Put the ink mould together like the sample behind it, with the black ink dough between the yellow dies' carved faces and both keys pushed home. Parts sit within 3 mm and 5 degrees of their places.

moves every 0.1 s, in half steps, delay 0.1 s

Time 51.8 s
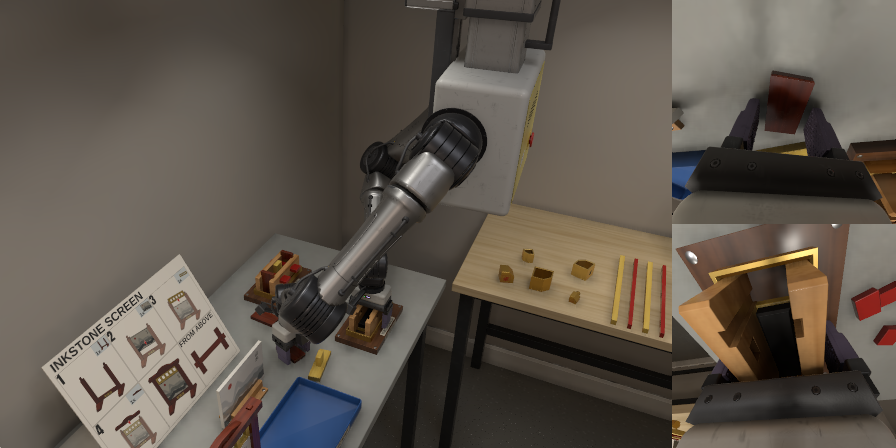C533 R523776560500600500410500543082e533695633 L473781531500600500570500572056e490688466

hold
L500500500500500500460
L500498500500500500460
L500498500500500500490
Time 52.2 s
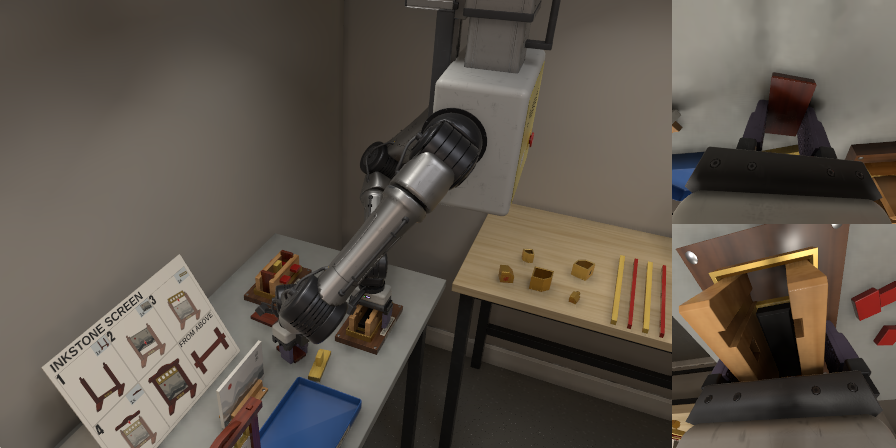C533 R523776560500600500410500543082e533695633 L473781532500600500570500572038e490688467

L499500498500500500490
R500498500 L497500499500500500490
R500484500 L500500500
R500466500e486482509 L501498502
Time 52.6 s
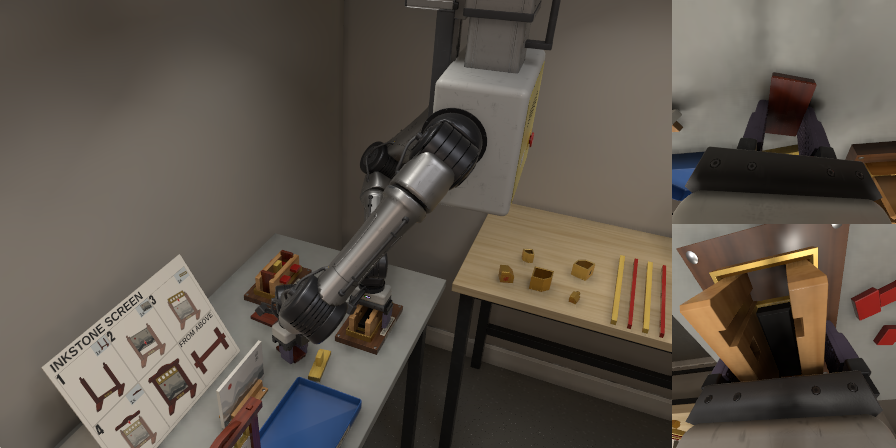C533 R523776560500600500410500543082e533695633 L473781531500600500570500572037e490688467

R500440500e478472516 L501486502
R500422500498496501460 L503470503502504499500
R499424503493482504460 L521450512510516497500
R499436504486464509460 L542436524519532494500
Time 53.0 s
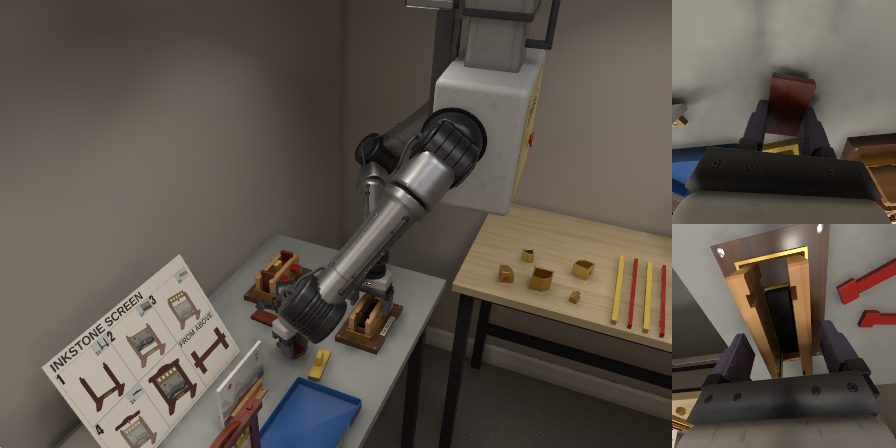C533 R523762560499600499409500541081e529690637 L474777532500600501571499570037e490687465

R501446508478444516460 L561434533529546493500
R501450508472430524460 L572440540535556493500e496470468
R499452511472422530467 L578446544540560493500
R499454511474422536500e484440554 L578450546544560498500
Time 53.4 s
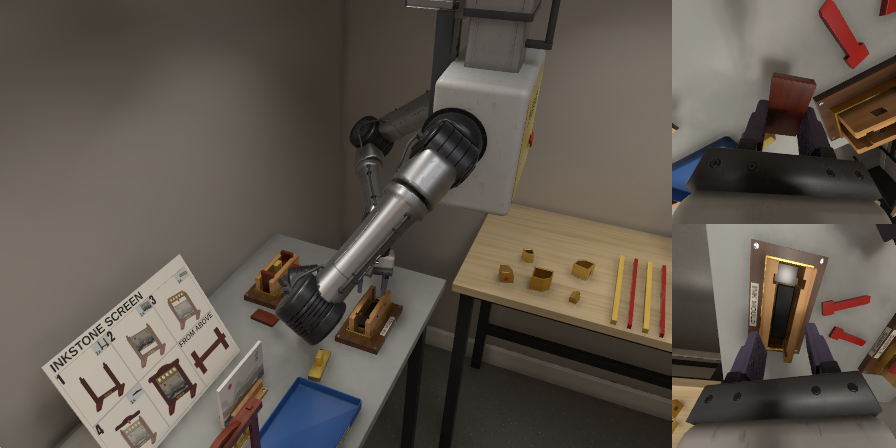C533 R523751561490598480401490501045e525681646 L487764539509598520590484540037e489681458

R499456511476424542500 L580454545547560502500
R501458508477426545500 L582458545548558505500
R501460510481428550500 L580460545549556509500
R499462511483434552500 L577464542549552514500
